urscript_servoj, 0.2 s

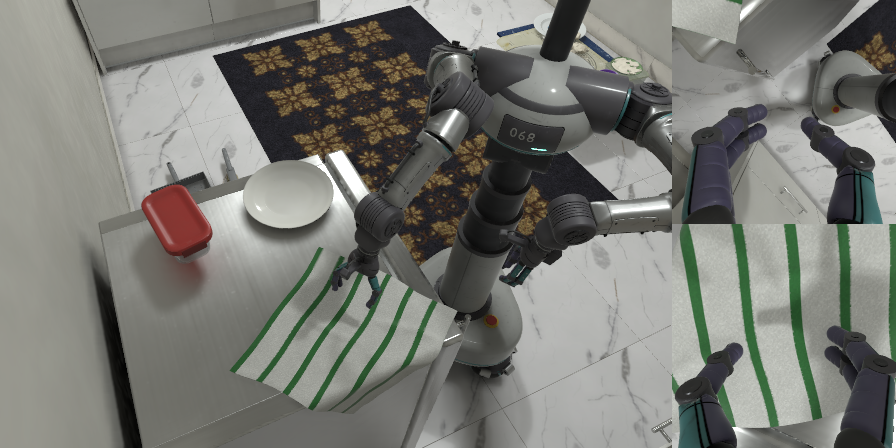R joints 118 -16 -29 72 45 -37 73, 487 -219 64, 34 -11 -93, -22 -98 3, 56, tips 0 -34 96, 8 33 97, -8 33 96. L joints 100 29 78 100 102 65 -110, 354 30 82, 4 -30 -95, -100 -4 -3, 22, tips 0 17 96, 8 -16 96, -8 -16 96. Torso joints 304. Camera 934 -80 860, -58 -22 -79, -36 93 0
servoj([2.0528, -0.2766, -0.5104, 1.2559, 0.7865, -0.6394, 1.2798]) # right
rq_move(85) # right
set_thumb([0.000, -0.034, 0.096]) # right
set_index([0.008, 0.033, 0.097]) # right
set_middle([-0.008, 0.033, 0.096]) # right
servoj([1.7495, 0.5065, 1.3701, 1.7442, 1.7726, 1.1300, -1.9120]) # left
rq_move(187) # left
set_thumb([0.000, 0.017, 0.096]) # left
set_index([0.008, -0.016, 0.096]) # left
set_middle([-0.008, -0.016, 0.096]) # left
set_torso([0.304])

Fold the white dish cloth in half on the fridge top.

servoj([2.0363, -0.2715, -0.5743, 1.2193, 0.7045, -0.7853, 1.6079]) # right
rq_move(131) # right
set_thumb([0.000, -0.029, 0.096]) # right
set_index([0.008, 0.022, 0.097]) # right
set_middle([-0.008, 0.021, 0.096]) # right
servoj([1.7191, 0.4415, 1.3802, 1.6528, 1.7649, 1.0987, -1.9478]) # left
set_thumb([0.000, 0.017, 0.097]) # left
set_index([0.008, -0.017, 0.096]) # left
set_middle([-0.008, -0.017, 0.096]) # left
